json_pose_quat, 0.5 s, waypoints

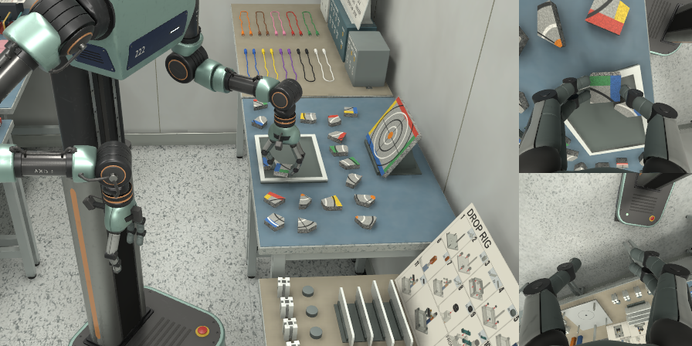R 235 -321 164, 0 2 -100, -19 98 2, 70, tips 0 -44 146, 12 43 147, -12 43 147. L 336 272 59, 2 0 -100, -98 -18 -2, 39, tips 0 28 145, 12 -28 146, -12 -28 146. Base. Camera 915 -1096 1111, -35 73 -59, 89 45 4
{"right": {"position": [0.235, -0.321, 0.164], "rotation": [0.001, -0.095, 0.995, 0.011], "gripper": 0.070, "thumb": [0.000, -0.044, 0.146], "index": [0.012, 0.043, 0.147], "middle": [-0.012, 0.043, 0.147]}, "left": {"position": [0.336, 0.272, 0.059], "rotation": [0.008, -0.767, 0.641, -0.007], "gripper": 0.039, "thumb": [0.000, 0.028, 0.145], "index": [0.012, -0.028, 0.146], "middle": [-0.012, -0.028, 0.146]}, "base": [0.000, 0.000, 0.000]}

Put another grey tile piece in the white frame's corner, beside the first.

{"right": {"gripper": 0.071}, "left": {"position": [0.302, 0.287, 0.052], "rotation": [0.008, -0.848, 0.530, -0.006], "gripper": 0.025, "thumb": [0.000, 0.018, 0.143], "index": [0.012, -0.020, 0.144], "middle": [-0.012, -0.021, 0.145]}}
